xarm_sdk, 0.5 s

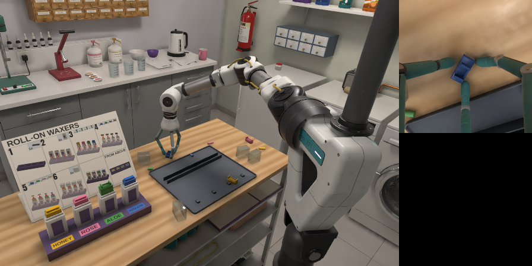R 358 -671 12, 0 0 -100, -94 33 0, 39, tips 0 -26 199, 23 13 199, -23 13 199. Base. Camera 395 517 811, -13 -86 -49, -99 11 6
arm.set_servo_cartesian([357.6, -670.6, 11.7, -180.0, 0.0, -109.2])
arm.set_gripper_position(192)
arm.move_thumb(0.0, -25.9, 199.4)
arm.move_index(22.6, 13.1, 199.3)
arm.move_middle(-22.8, 13.1, 199.4)
base.move(0.0, 0.0, 0.0)

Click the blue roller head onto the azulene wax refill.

arm.set_servo_cartesian([357.7, -670.7, 11.2, -180.0, 0.1, -109.2])
arm.set_gripper_position(126)
arm.move_thumb(0.0, -21.0, 199.6)
arm.move_index(14.3, 8.1, 199.5)
arm.move_middle(-18.7, 10.0, 199.5)
